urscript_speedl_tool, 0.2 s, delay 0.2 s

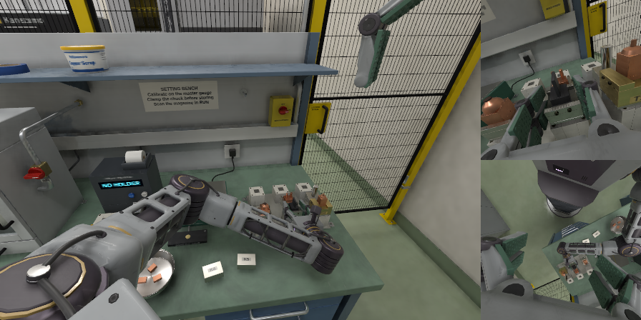R 177 43 182, 0 100 0, -79 0 61, 112. L 199 557 564, -12 23 97, 99 0 12, 52. Camera 653, 0 52 85, 100 0 0

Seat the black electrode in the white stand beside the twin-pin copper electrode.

speedl(in_tool([0.002, 0.000, -0.001, 0.00, 0.00, 0.00]), a=5) # right
rq_move(0) # right
speedl(in_tool([-0.028, -0.002, 0.003, 0.00, 0.00, 0.00]), a=5) # left
rq_move(160) # left
